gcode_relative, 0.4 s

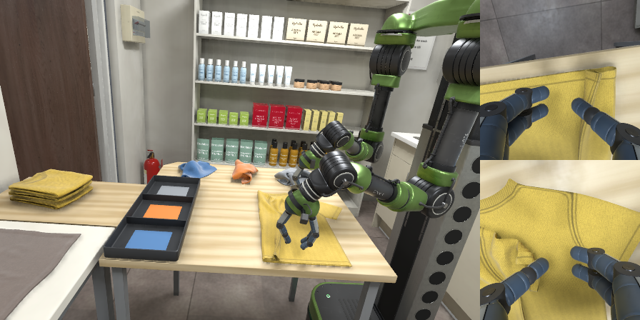R 395 -10 80, 0 0 -100, -99 14 0, 25, tips 0 -22 145, 12 20 147, -12 21 147. L 498 300 65, 0 -1 -100, 97 -25 0, 26, tips 0 22 145, 12 -21 147, -12 -21 147. Base. Camera 706 965 534, -5 -94 -34, -100 2 8

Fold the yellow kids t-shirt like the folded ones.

T1 G91 G1 X-51.7 Y-2.4 Z-6.6 A0.3 B0.1 C10.8 S25.2
T2 G91 G1 X-66.2 Y0.8 Z-1.7 A0.4 B0.1 C1.7 S26.4
